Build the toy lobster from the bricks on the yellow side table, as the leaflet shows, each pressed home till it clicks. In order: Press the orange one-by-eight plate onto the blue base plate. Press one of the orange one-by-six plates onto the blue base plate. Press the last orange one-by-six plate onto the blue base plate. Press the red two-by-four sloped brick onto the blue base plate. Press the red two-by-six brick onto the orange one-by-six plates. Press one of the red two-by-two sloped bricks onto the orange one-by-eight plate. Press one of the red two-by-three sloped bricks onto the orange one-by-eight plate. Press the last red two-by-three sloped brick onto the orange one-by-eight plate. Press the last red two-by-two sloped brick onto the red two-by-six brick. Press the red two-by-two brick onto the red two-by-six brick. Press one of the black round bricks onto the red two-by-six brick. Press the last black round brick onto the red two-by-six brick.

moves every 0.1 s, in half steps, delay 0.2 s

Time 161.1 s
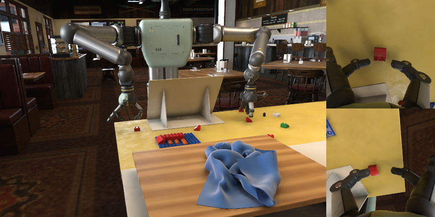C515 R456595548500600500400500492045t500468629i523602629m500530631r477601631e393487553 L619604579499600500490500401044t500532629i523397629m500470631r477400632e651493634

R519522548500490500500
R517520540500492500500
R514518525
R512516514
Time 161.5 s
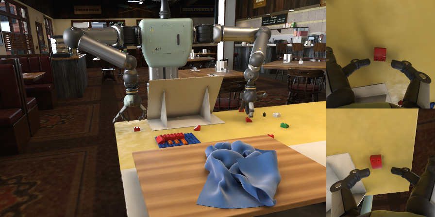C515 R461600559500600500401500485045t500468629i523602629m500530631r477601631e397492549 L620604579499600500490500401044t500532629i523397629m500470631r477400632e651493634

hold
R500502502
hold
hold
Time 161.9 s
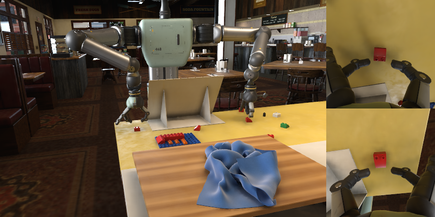C515 R462603560500600501401500484045t500468629i523602629m500530631r477601631e400494548 L619604579499600500490500401044t500532629i523397629m500470631r477400632e651493634

L499502504
L499508504
L499516504
L500520502500500498500
L499520504
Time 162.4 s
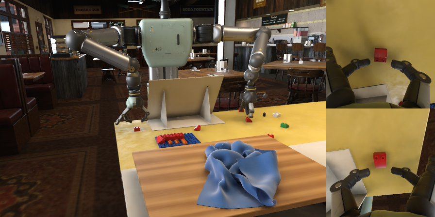C515 R462603560500600501401500484045t500468629i523602629m500530631r477601631e400494548 L620606580499600500490500401044t500532629i523397629m500470631r477400632e651494633

L497520504
L498514502
L500508502
L500504502
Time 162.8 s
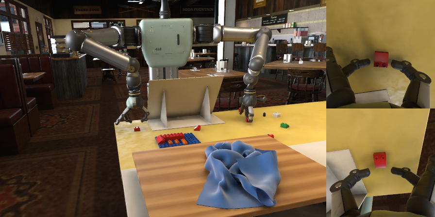C515 R462603560500600501401500484045t500468629i523602629m500530631r477601631e400494548 L620610580500600500490500401044t500532629i523397629m500470631r477400632e651494630

hold
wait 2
Lt500495500m500504500r500497497
Lt500493500m500505500
Lm500505500
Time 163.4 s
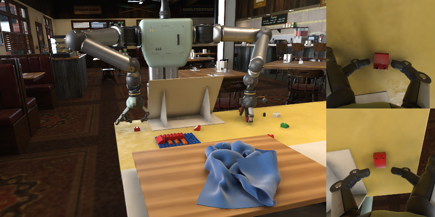C515 R462603560500600501401500484045t500468629i523602629m500530631r477601631e400494548 L620611580500600500490500401043t500532629i523397629m500470631r477400632e651494630

Lm500505500r500497497
Lt500497499m500505500
Lm500505500
Lt500497499m500505500
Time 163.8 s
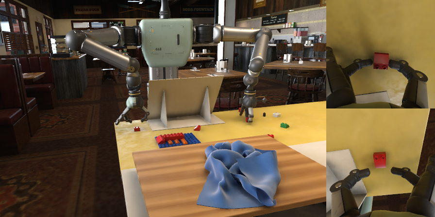C515 R462603560500600501401500484045t500468629i523602629m500530631r477601631e400494548 L620611580500600500490500401031t500526629i523397629m500476631r477401632e651494630

Lt500501499m500502499
Lt500497498i500504504m500508496r500499499
Lt500494496i500506505m500513493r500502502
Lt500492496i500506505m500514493r500505504
Lt500490496i500506505m500514494r500506504
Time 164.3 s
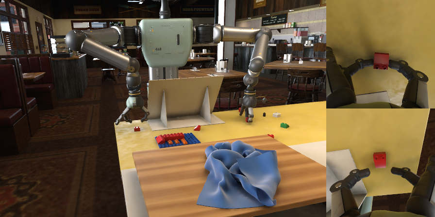C515 R462603560500600501401500484045t500468629i523602629m500530631r477601631e400494548 L620611580500600500490500401027t500525628i523398630m500480630r477402633e651494630

Li500506505r500506504
Li500506505r500506504
Lt500491497i500507505r500507504
L498496500
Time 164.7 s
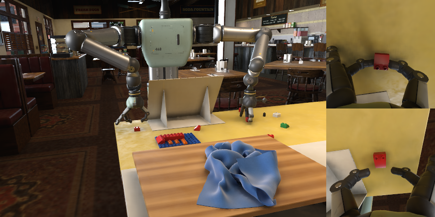C515 R462603560500600501401500484045t500468629i523602629m500530631r477601631e400494548 L620611580500600500490500401026t500524628i523405636m500480630r477408637e651494630

L498490500m500515493r500507504
L498486500r500507504
L498482502i500502501r500507504
L498476502
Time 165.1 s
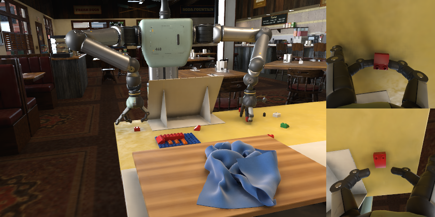C515 R462603560500600501401500484045t500468629i523602629m500530631r477601631e400494548 L620610580500600500490500401026t500524628i523411640m500480630r477414641e651494631

L499476504i500502501r500504502
L498476502i500503502
L498480502
L500484502
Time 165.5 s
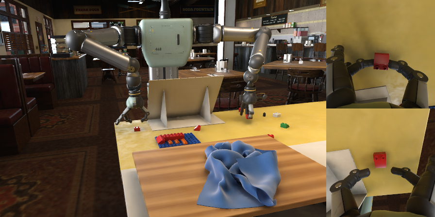C515 R462603560500600501401500484045t500468629i523602629m500530631r477601631e400494548 L620606580500600500490500401026t500524628i523413641m500480630r477420644e651493633

L500488502i500501500r500502501
L498490502
hold
Li500503501r500501500
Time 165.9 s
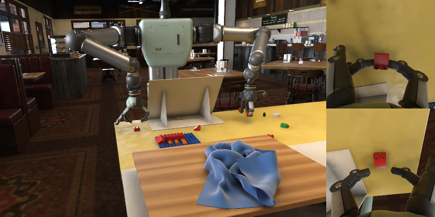C515 R462603560500600501401500484045t500468629i523602629m500530631r477601631e400494548 L620603580500600500490500401026t500524628i523416643m500480630r477421645e652493635

hold
Li500505502
L498490500i500505502
L495476495
L482470476500498500500
L464478451500494500500
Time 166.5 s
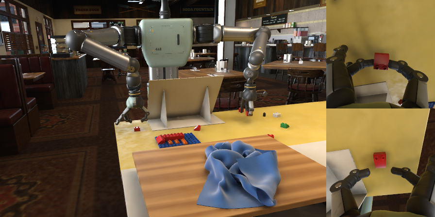C515 R462603560500600501401500484045t500468629i523602629m500530631r477601631e400494548 L619601580500600500490500401026t500524628i523421644m500480630r477423645e652493635

L451482434500492500500
L448482429502494500500
L448482429500494500500
L447486433500492500500
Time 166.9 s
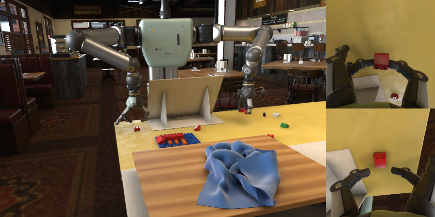C515 R462603560500600501401500484045t500468629i523602629m500530631r477601631e400494548 L612596568500600500494500400026t500524628i523422645m500480630r477422645e650492618

R499498504 L444488439500492500500
L437492444498494500500
L428496450498494500500
L423500453500494500500
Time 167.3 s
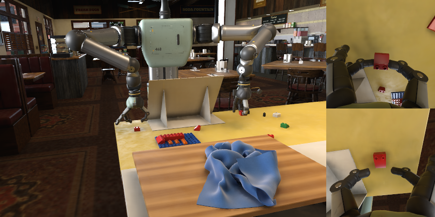C515 R462603560500600501401500484045t500468629i523602629m500530631r477601631e400494548 L600594554500600501500501400026t500524628i523422645m500480630r477422645e644491600

L423502455500494500500
L422500459500492500500
L420498459498492500500
L425496457498494500500
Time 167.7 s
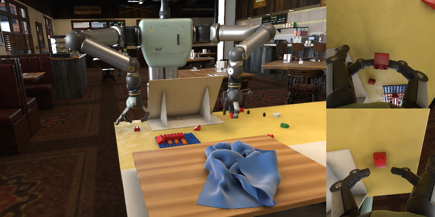C515 R462603560500600501401500484045t500468629i523602629m500530631r477601631e400494548 L583594543500600501504501400026t500524628i523422645m500480630r477422645e634493582

L423496457500494500500e435500433
L423498457500492500500
L420502459498492500500
L421506463498494500500
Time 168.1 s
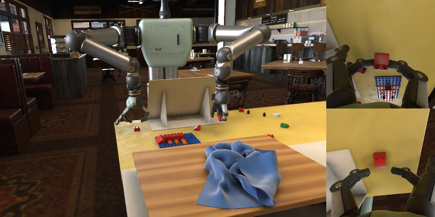C515 R462603560500600500401500484045t500468629i523602629m500530631r477601631e400494548 L566594534501600501510501400026t500524628i523422645m500480630r477422645e620493568

L421510467500494500500
L420514471500494500500
L415516476500492500500
L414518480498492500500
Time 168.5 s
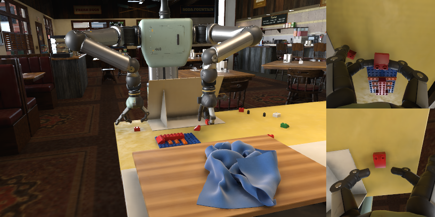C515 R462603560500600501401500484045t500468629i523602629m500530631r477601631e400494548 L549596525501600501515501401025t500524628i523422645m500480630r477422645e604497558

L424518484498494500500
L437522488498496502500e435514480
L461524493
L484526497500498500500
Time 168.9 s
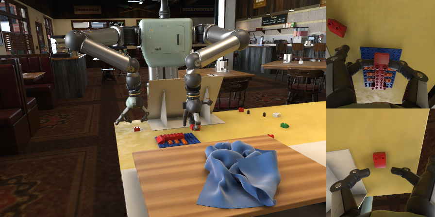C515 R462603560500600501401500484045t500468629i523602629m500530631r477601631e400494548 L531600521501600501520500402025t500524628i523422645m500480630r477422645e588500552

L498520502
hold
L502500502
hold
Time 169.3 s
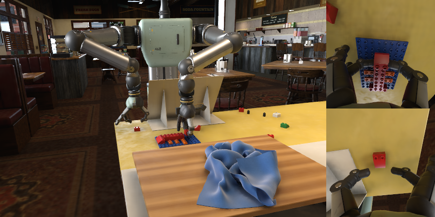C515 R462603560500600501401500484045t500468629i523602629m500530631r477601631e400494548 L527605520501600501522501402025t500524628i523422645m500480630r477422645e584503551

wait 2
L504498503
hold
L504498503
hold
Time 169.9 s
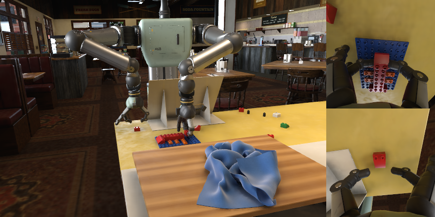C515 R462603560500600501401500484045t500468629i523602629m500530631r477601631e400494548 L528605520501600501521500402025t500524628i523422645m500480630r477422645e585503552

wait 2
L500500502
L498504502
L494508501
L492510499
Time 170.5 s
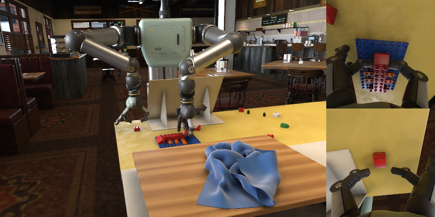C515 R462603560500600501401500484045t500468629i523602629m500530631r477601631e400494548 L528606520501600501522500402025t500524628i523422645m500480630r477422645e584503552

L494510499500502502500
L498506502
L502502502500500500500
hold
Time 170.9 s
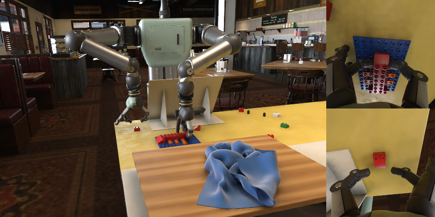C515 R462603560500600501401500484045t500468629i523602629m500530631r477601631e400494548 L526608519501600501521501402025t500524628i523422645m500480630r477422645e583505551

hold
hold
L500500502
L497500504
L497502504
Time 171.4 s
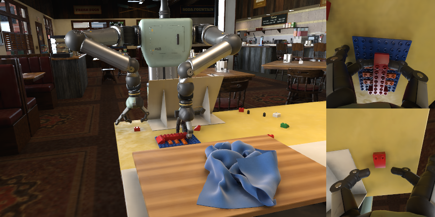C515 R462603560500600501401500484045t500468629i523602629m500530631r477601631e400494548 L526608519501600501521501402025t500524628i523422645m500480630r477422645e583505551

hold
hold
L502500502
hold
L500502502
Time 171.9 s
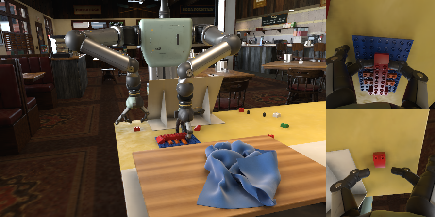C515 R462603560500600501401500484045t500468629i523602629m500530631r477601631e400494548 L525609520501600501521501402025t500524628i523422645m500480630r477422645e582505551

hold
L502500502
hold
L502502502
hold
L502498502
hold
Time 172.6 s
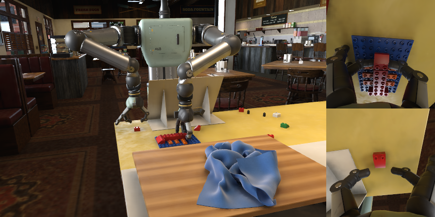C515 R462603560500600501401500484045t500468629i523602629m500530631r477601631e400494548 L525609520501600501521501402025t500524628i523422645m500480630r477422645e582505551

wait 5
L502502502
L502508502
L502512502
L502516502
L502516502
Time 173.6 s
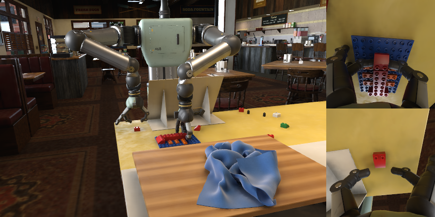C515 R462603560500600500401500484045t500468629i523602629m500530631r477601631e400494548 L525610520501600501521501402026t500524628i523422645m500480630r477422645e582506551

L502516502
L502518502
hold
hold
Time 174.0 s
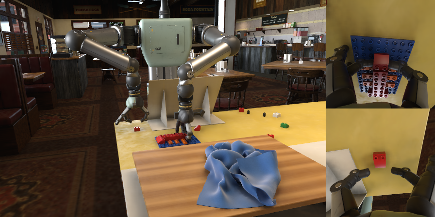C515 R462603560500600500401500484045t500468629i523602629m500530631r477601631e400494548 L525610519500600502521502402026t500523627i523421644m500480629r477421644e581506551

L501518504
L501520504
hold
hold
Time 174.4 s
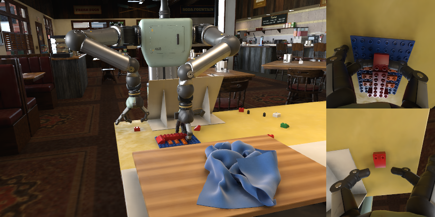C515 R462603560500600500401500484045t500468629i523602629m500530631r477601631e400494548 L525610519500600502521502402026t500523627i523421644m500480629r477421644e581506551

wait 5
L501520504
hold
hold
L501514504t500494498i500501501m500511496r500501501
L501508504t500498499i500501500m500504499r500501500
L501506504t500501500i500500499m500500501r500500499
L501504504i500500499m500499500r500500499
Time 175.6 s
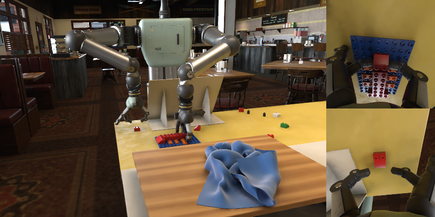C515 R462603560500600501401500484045t500468629i523602629m500530631r477601631e400494548 L525610519500600503521503402026t500523627i523421644m500479629r477421644e581506551

L501502504t500501500i500500501r500500501
L502500502t500501500i500501501m500499500r500501501
L501496504t500504500m500497500
L501492504t500507501i500495497m500493500r500495497
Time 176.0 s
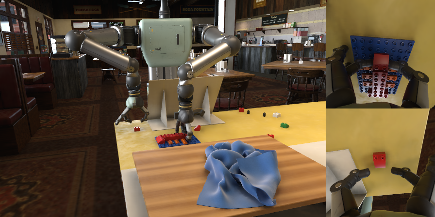C515 R462603560500600501401500484045t500468629i523602629m500530631r477601631e400494548 L525610519500600502521502402029t500525627i523420644m500477630r477420644e582506551

L501482504t500508501i500487493r500487493
L500472502t500504501i500482489r500484491
L502466502t500501501m500498501r500483489
L501468504i500490493
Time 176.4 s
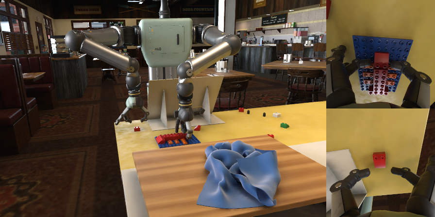C515 R462603560500600501401500484045t500468629i523602629m500530631r477601631e400494548 L525607519501600501521501402042t500531628i523411639m500471630r477410639e583504551

L502480502i500494495r500492494
L502492502i500495496
Li500496497r500498498
hold
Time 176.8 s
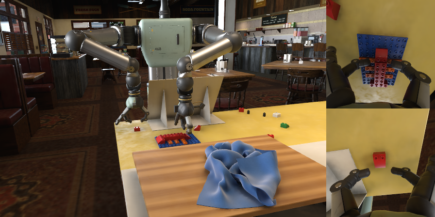C515 R462603560500600501401500484045t500468629i523602629m500530631r477601631e400494548 L525602520501600501521501402042t500531629i523401631m500470631r477398630e584502551

L502496502500498500500t500501500i500498499m500499500r500499499
L506484501r500497497
L516472501500496500500e512472500
L542476502500486500500e530464504
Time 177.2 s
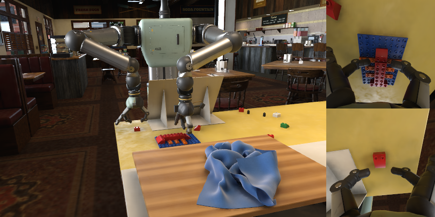C515 R462603560500600501401500484045t500468629i523602629m500530631r477601631e400494548 L526601520501600501522501402043t500531629i523397629m500470631r477400631e584501551

L569484501500478500500
L583490501500474502500
L585490504500474502500
L589490504500474500500
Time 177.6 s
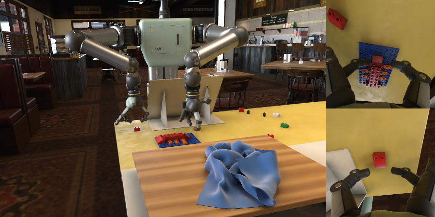C515 R462603560500600501401500484045t500468629i523602629m500530631r477601631e400494548 L538597519500600501535501406044t500531629i523397629m500470631r477400631e595496554

L587488504500474500500
L585488502500474500500
L586486500500472500500e553486532
L584490499500474500500
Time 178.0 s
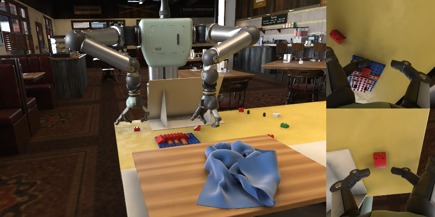C515 R462603560500600501401500484045t500468629i523602629m500530631r477601631e400494548 L557595520500600501553501415044t500531629i523397629m500470631r477400631e610495561

L584492499498474500500
L585498502500474500500
L583500501500474500500
L583504501500474500500
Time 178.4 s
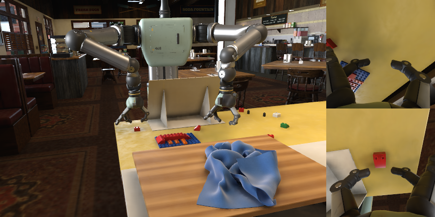C515 R462603560500600501401500484045t500468629i523602629m500530631r477601631e400494548 L576593519500600500569501428044t500531629i523397629m500470631r477400631e621493569

L585506502500474500500
L583508503500474500500
L583510503498474500500
L585510504498474498500
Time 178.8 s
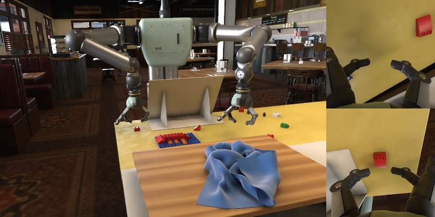C515 R462603560500600501401500484045t500468629i523602629m500530631r477601631e400494548 L594595519499600500582501443044t500531629i523397629m500470631r477400631e629494577

L585508502500474498500
L584508499500474500500e513500517
L582510499498474500500
L571512501498478500500
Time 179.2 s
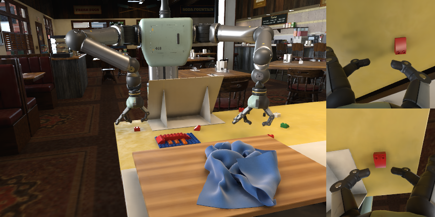C515 R462603560500600500401500484045t500468629i523602629m500530631r477601631e400494548 L612597519499600500592501460044t500531629i523397629m500470631r477400631e633495582

L550518503500484500500
L526524503
L506524501
L498514502
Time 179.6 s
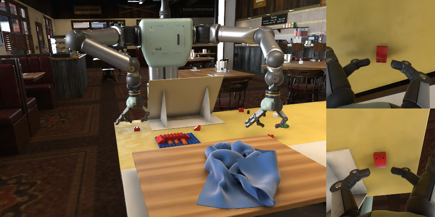C515 R463603560500600500401500484045t500468629i523602629m500530631r477601631e400494548 L624602519499600500596501472044t500531629i523397629m500470631r477400631e635497584

hold
hold
L500498502500498500500
hold
L498498502
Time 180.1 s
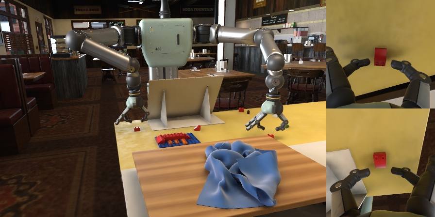C515 R462603560500600500401500484045t500468629i523602629m500530631r477601631e400494548 L624604519499600500596500472044t500531629i523397629m500470631r477400631e634498584

hold
hold
L498496502
L496496501
hold
